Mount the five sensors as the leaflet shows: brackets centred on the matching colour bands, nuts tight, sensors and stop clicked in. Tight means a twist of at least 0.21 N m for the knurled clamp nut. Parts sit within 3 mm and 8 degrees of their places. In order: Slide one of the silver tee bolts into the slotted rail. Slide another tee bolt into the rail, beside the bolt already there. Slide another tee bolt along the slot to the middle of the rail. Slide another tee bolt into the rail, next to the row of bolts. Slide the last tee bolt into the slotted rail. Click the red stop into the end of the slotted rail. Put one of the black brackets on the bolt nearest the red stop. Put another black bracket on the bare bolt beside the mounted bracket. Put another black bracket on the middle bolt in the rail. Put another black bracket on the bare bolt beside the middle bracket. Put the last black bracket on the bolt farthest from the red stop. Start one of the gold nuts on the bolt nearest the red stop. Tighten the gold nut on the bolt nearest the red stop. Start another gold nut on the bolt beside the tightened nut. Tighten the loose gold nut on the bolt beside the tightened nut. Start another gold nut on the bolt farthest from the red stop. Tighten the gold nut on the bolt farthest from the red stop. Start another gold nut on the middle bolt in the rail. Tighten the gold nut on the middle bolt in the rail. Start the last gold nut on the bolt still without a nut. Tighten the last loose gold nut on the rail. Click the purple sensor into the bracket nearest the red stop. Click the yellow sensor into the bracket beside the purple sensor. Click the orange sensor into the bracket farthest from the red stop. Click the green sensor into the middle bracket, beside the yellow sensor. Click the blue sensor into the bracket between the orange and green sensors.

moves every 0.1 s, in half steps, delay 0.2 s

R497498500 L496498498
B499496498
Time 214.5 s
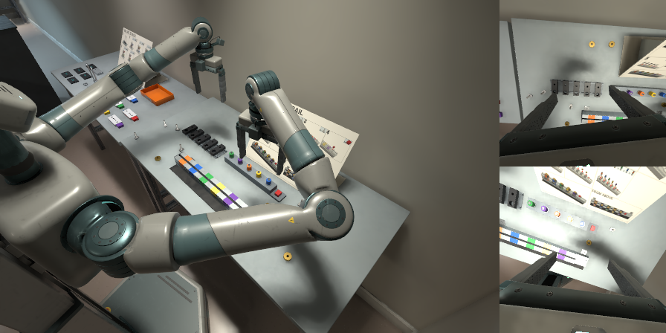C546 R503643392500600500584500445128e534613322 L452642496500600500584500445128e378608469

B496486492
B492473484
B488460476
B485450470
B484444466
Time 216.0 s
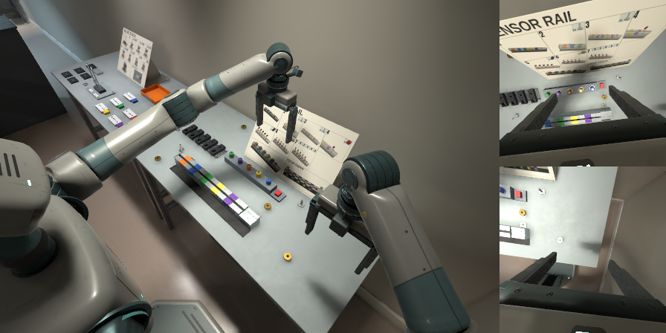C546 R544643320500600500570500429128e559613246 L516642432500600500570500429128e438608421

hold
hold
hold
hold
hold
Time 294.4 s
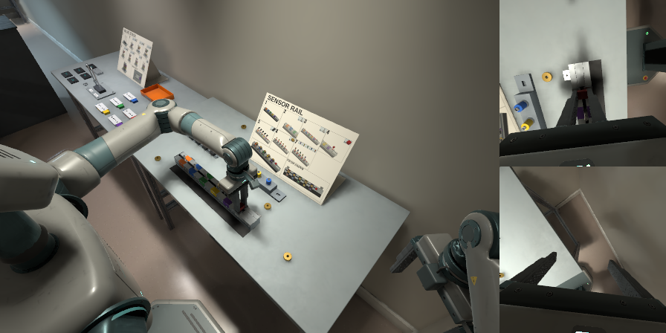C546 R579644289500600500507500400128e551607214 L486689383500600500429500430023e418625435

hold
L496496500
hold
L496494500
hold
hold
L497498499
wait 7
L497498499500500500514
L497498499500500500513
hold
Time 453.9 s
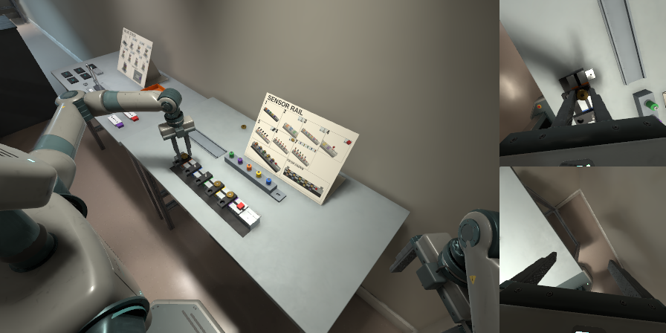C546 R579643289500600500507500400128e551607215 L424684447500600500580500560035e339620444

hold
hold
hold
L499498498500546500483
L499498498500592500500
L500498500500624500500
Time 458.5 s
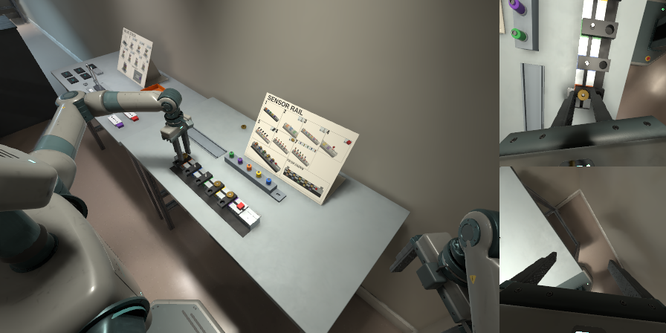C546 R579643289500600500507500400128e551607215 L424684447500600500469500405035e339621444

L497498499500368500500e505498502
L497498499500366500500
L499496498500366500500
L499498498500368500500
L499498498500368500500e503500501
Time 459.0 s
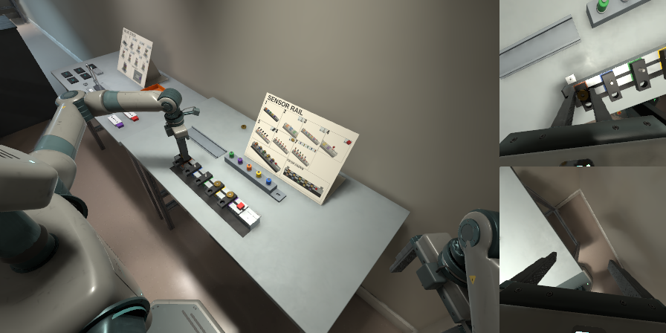C546 R579643289500600500507500400128e551608215 L424684447500600500566500425035e339621444

L497500499499368498500
L497498499499368498500
L497500499500368500500e503500501
L497498499500368500500
L499498498500396500500
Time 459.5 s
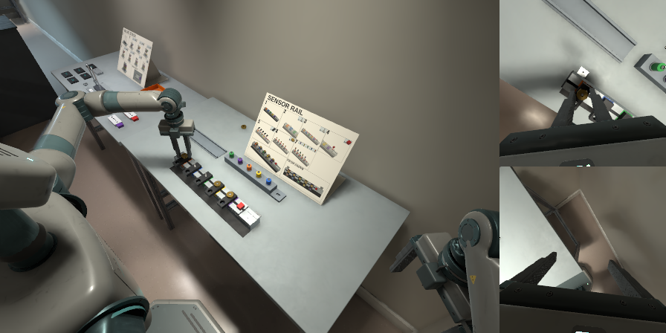C546 R579643289500600500507500400128e551607215 L424684447500600500598500519035e339621444

L499498498500440500500
hold
hold
hold
L497498499502508499483
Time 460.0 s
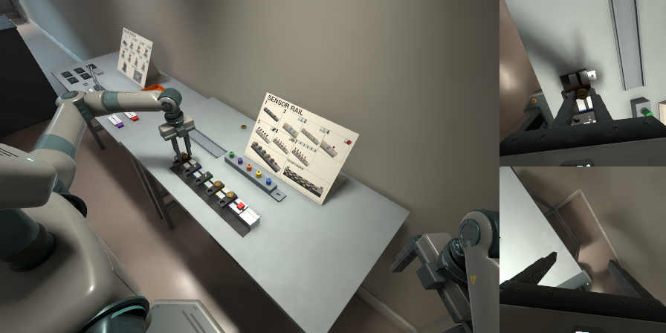C546 R579643289500600500507500400128e551607215 L424684446500600500579501561035e339621444

L497498499502546499500
Re502502504 L497498499500590500500e503496501
L498498501500620500500
L498498501500630500500
L500498500500634500500
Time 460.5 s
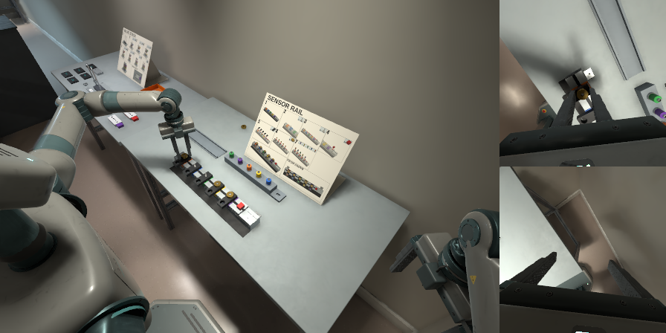C546 R579643289500600500507500400128e551607215 L424684446500600500598500521027e339621444

L500498500500636500500
L500498500500636500500e505498502
L499498498502634499500
L499498498502632499500
L499498498500632500500
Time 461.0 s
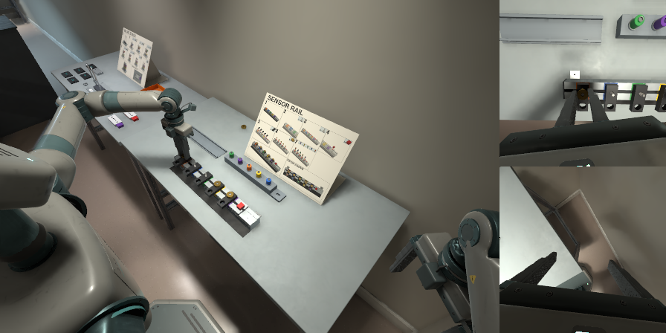C546 R579643289500600500507500400128e551607215 L424684447500600500567500426027e339621444

L500500500500632500500e505496502
L500500500500632500500
L500498500501632497500
L500498500502632499500
L500498500502632499500
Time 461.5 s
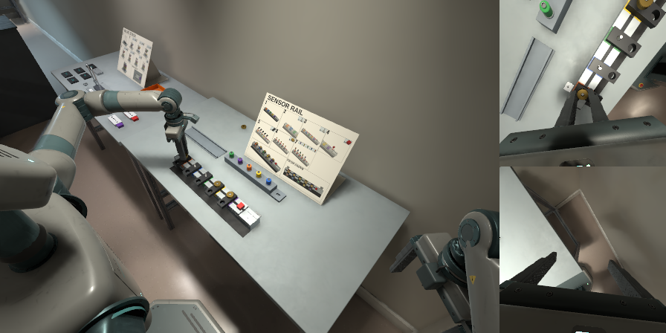C546 R579643289500600500507500400128e551608215 L424684446500600500471500404027e339621444

L500498500502632499500e503498501
L500498500499632498500
L500498500499632498500
L500500500501632497500
L499500498501632497500e500500500
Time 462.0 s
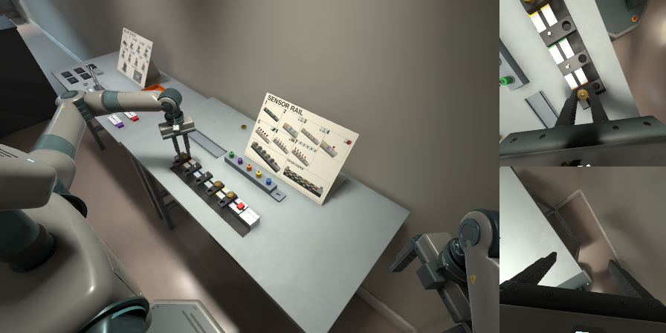C546 R579643289500600500507500400128e551607215 L424684446499600499403499476027e339621444

L499498498501632497500
L499498498500632500500
L499498498500632500500
L500498500500632500500e505498502
L500498500499628498500
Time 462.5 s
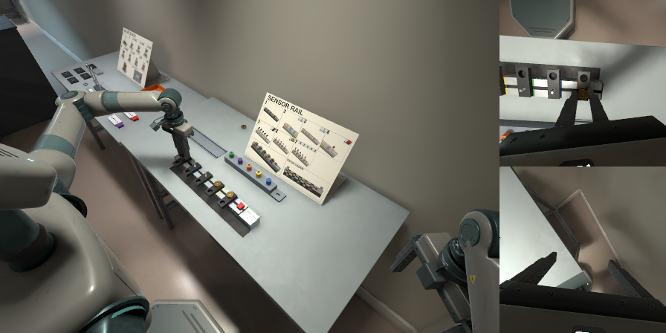C546 R579643289500600500507500400128e551607215 L424685446499600500430500571027e339621444

L500498500499594498500
L497498499502546499514
L497498499502476499508
L497500499500418500500
L497500499500380500500e503500501
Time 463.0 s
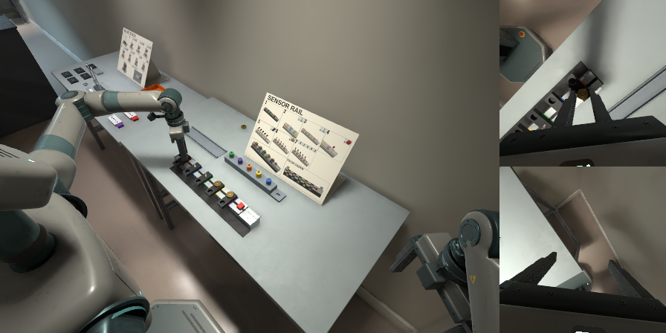C546 R579643289500600500507500400128e551608215 L424684446500600500478500598035e339621444

L497498499500368500500
L499496498500366500500
L499498498500366500500e505496502
L500498500500366500500
L498498501500366500500
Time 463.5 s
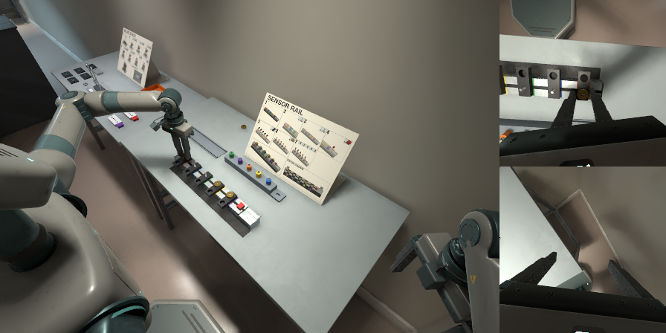C546 R579643289500600500507500400128e551607215 L424685446500600500407500536035e339621444

L497498499500366500500
L497500499500364500500
L499498498500364500500e505496502
L499498498500366500500
L499498498500366500500
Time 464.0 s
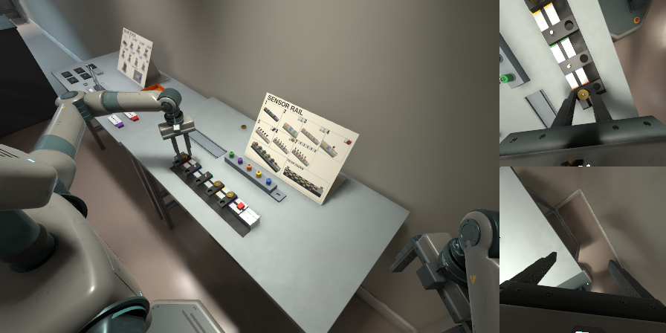C546 R579643289500600500507500400128e551608215 L424685447500600500423500436035e339621444

L496500497500366500500
L497498499500366500500
L497498499500366500500e505496502
L500498500500366500500
L499498498500364500500
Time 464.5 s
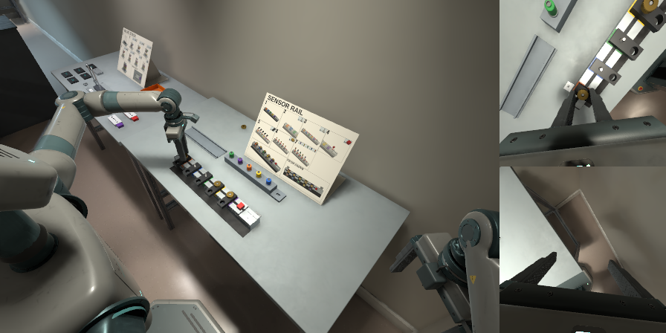C546 R579643289500600500507500400128e551608215 L424685447500600500517500401035e339621444

L499498498500364500500
L497498499500370500500
L497498499500408500500
hold
L499498498499486498500
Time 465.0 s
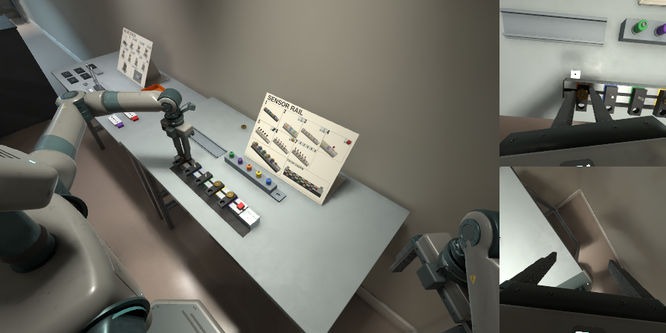C546 R579643289500600500507500400128e551608215 L424684447500600500591501459035e339621444

hold
hold
L497498499500546500483e503494501
L498498501500594500500
L500498500500626500500
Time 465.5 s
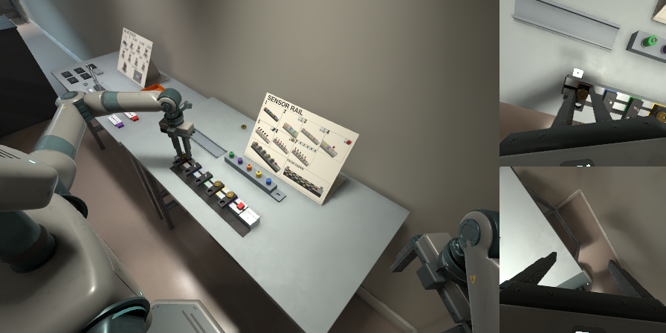C546 R579643289500600500507500400128e551608215 L424684446500600500591500459027e339621444

L499498498500632500500
L497498499500634500500
L497498499502634499500e503496501
L497498499502634499500
L497498499502634499500
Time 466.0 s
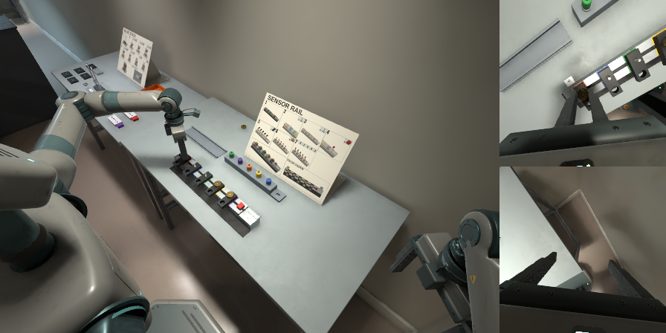C546 R579643289500600500507500400128e551607215 L424684446500600499514499401027e339621444

L500498500500634500500
L500498500500634500500e505498502
L500498500502634499500
L500498500502634499500
L498498501502634499500
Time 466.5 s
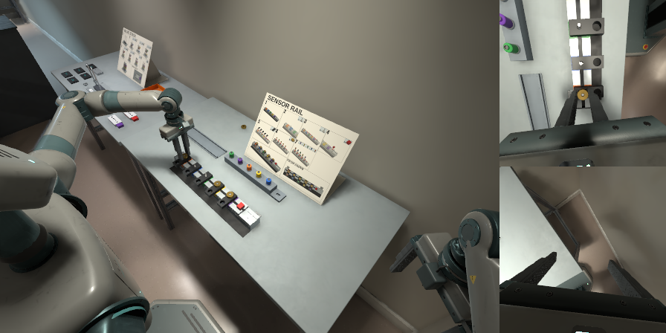C546 R579643289500600500507500400128e551607215 L424684446500600499421499439027e339621444

L500498500501634497500
L500498500501634497500e500498500
L500498500501634497500
L500498500499634498500
L500498500500634500500
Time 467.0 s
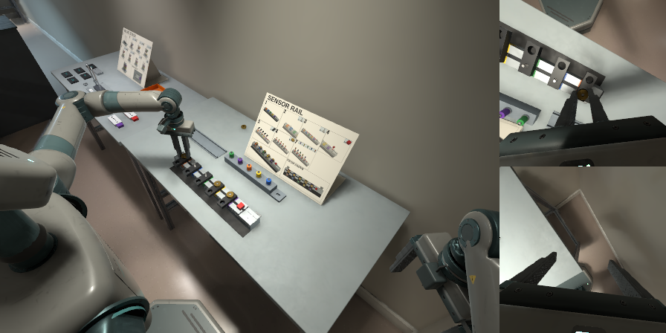C546 R578643289500600500507500400128e551607215 L424684446500600500407500537027e339621444

L500498500500634500500e505496502
L499498498500626500500
L499498498499590498500
L499498498499542498514
L499498498500470500509
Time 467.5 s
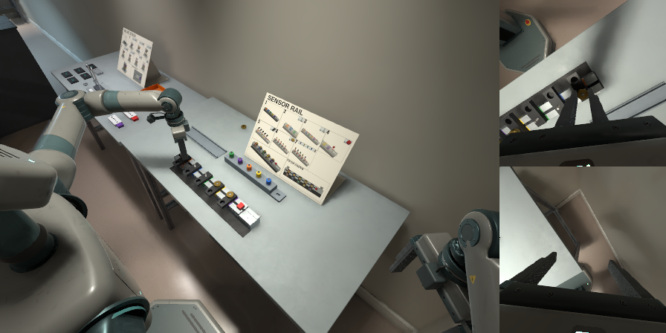C546 R579643289500600500507500400128e551608215 L424684446500600500478500597026e339621444

L499500498500412500500
L497500499500376500500
L497500499500364500500e503498501
L497498499500362500500
L499498498502362499505
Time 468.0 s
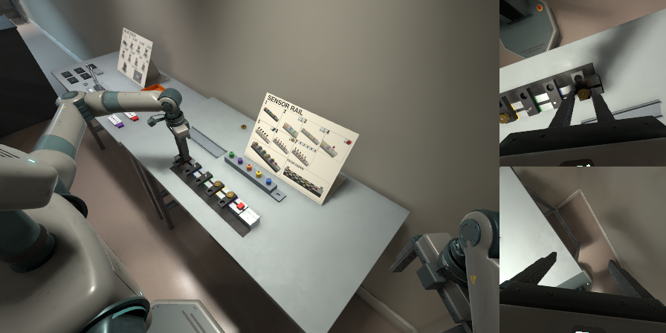C546 R579643289500600500507500400128e551608215 L424685446500600500427500568040e339621444

L499498498500364500500
L497498499500364500500e503498501
L498498501500362500500
L498498501500362500500
L497500499500362500500
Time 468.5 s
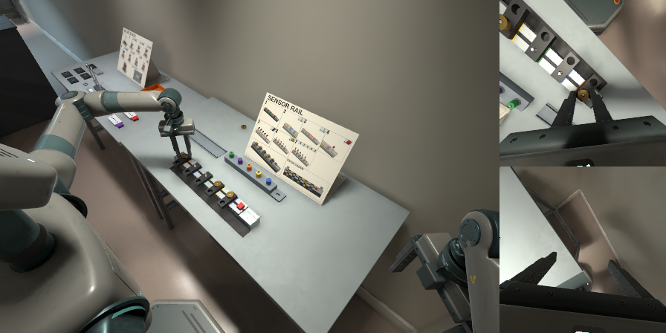C546 R579643289500600500507500400128e551607215 L424684447500600500405500468035e339621443

L499498498500364500500e505498502
L499498498500364500500
L499498498500362500500
L497498499500362500500
L497498499500370500500e505496502
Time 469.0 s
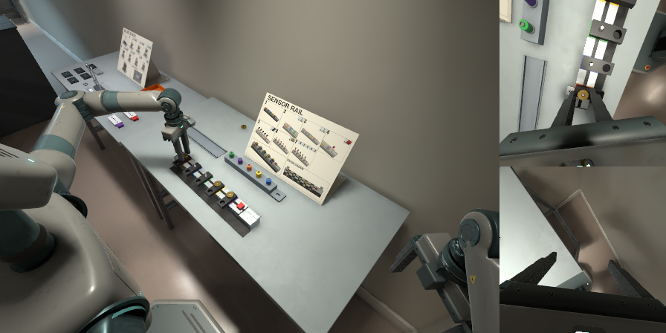C546 R579643289500600500507500400128e551608215 L424684447500600500483500402035e339621444

L497498499500410500500
hold
hold
hold
L499498498500500500500
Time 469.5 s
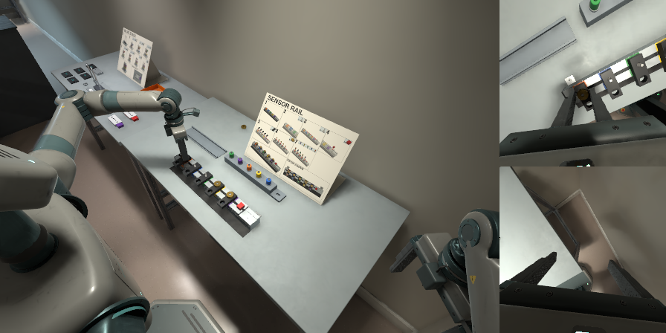C546 R579643289500600500507500400128e551608215 L424684446500600500543500409035e339620444

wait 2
L498498501500548500483
L498498501500596500500
L499498498500628500500
L499498498500636500500
L499498498500638500500e503500501
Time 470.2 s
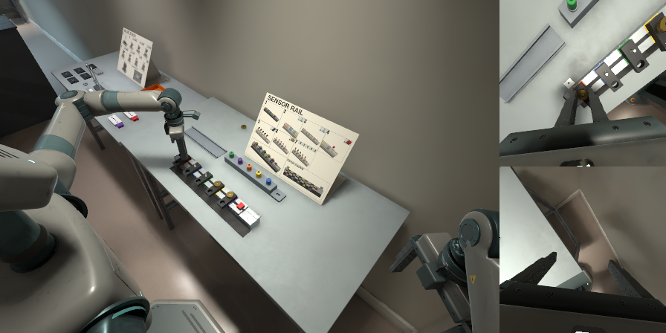C546 R579643289500600500507500400128e551608215 L424684447500600500498500400027e339621444

L500498500500638500500
L500498500500638500500
L498498501500632500500
L498498501500600500500e503498501
L499498503500564500500
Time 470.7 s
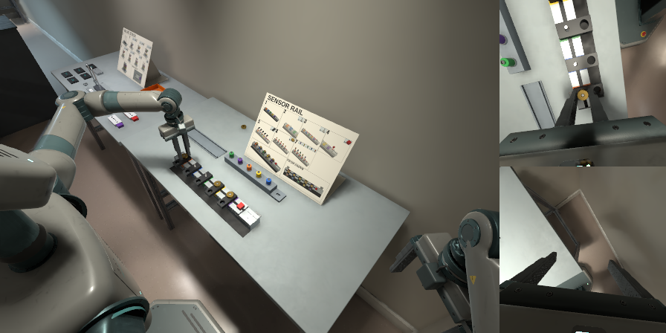C546 R579643289500600500507500400128e551607215 L424684446500600500412500453027e339621444

L499498503500540500500
L501498502502532499500
L501498502502532499500
L501498502501532497500
L501498502501530497500
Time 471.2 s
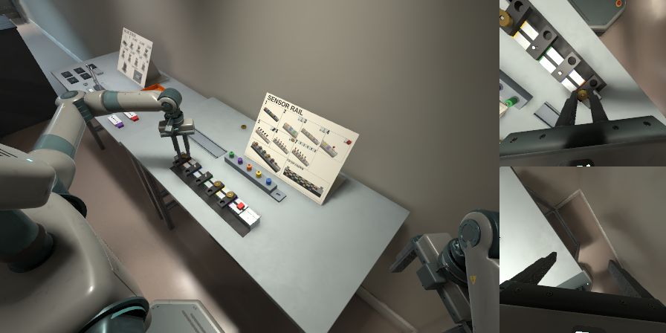C546 R579643289500600500507500400128e551607215 L424684446499600500401499490026e339621444

L501498502501530497500
L501498502502530499500
L501498502502530499500
L501498502502530499500
L501498502502532499500
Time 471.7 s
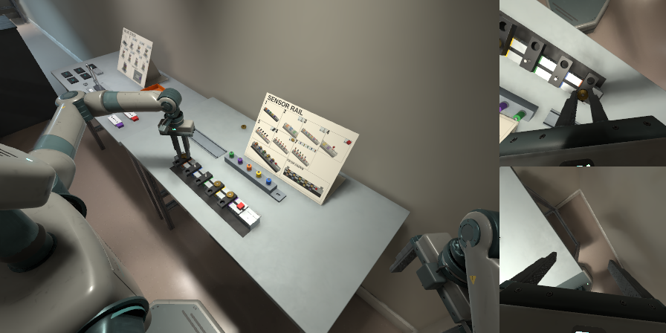C546 R579643289500600500507500400128e551607215 L424684446500600500401500513026e339621444

L501498502502532499500
L501498502501530497500
L501500502499530498500
L501500502499530498500e503494501
L501498502502532499500
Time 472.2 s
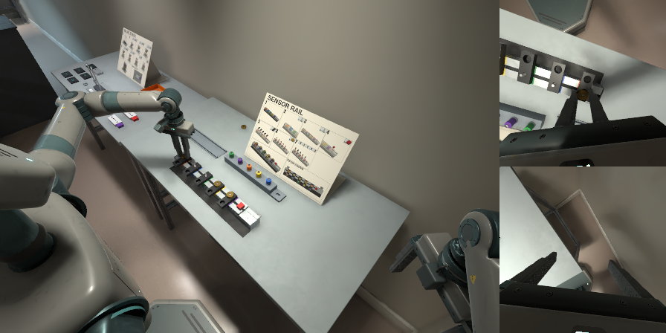C546 R579643289500600500507500400128e551607215 L424684446500600500407500536026e339621444

L502498499502532499500
L502498499502530499500
L501498497500530500500
L501498497499530498500
L499498498499532498500
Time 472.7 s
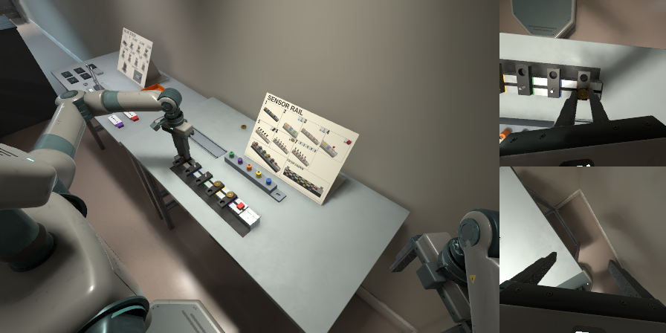C546 R579643289500600500507500400128e551607215 L424684447499600500419499558028e339621444

L499498498499532498500
L499498498500534500500
L499498498500550500500
L499498498500570500500
L499498498500584500500
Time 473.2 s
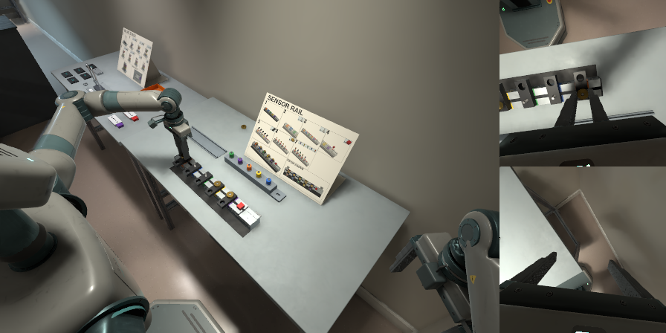C546 R579643289500600500507500400128e551607215 L424684447500600500436500577027e339621444

L499500498500584500500e505496502
L499500498500564500500
L499500498500534500515
L497498499500484500508
hold
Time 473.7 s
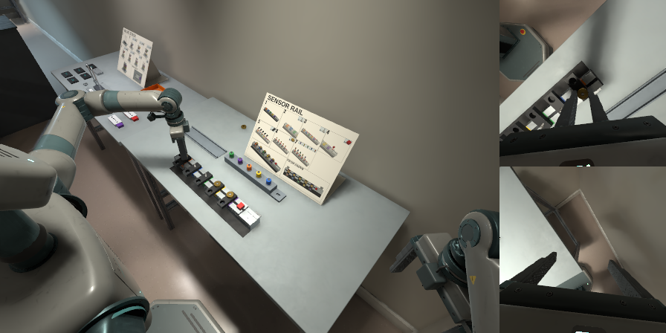C546 R579643289500600500507500400128e551607215 L424684447500600500483500599027e339620444

L497498499
hold
hold
L497500499500454500500
L497500499500408500500
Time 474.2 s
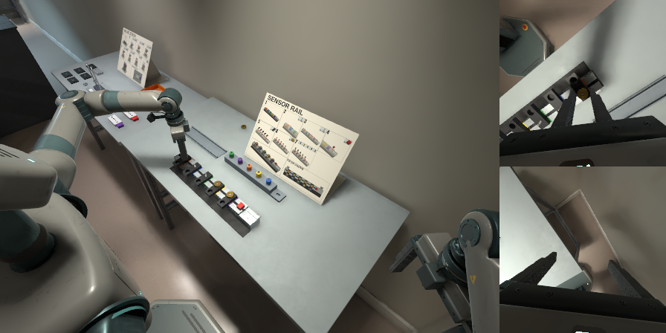C546 R579643289500600500507500400128e551607215 L424684446500600500472500596035e339621444

L497500499502376499500
L497500499502368499500
L497500499502366499500
L498500501500368500500e503500501
L497500499500400500500
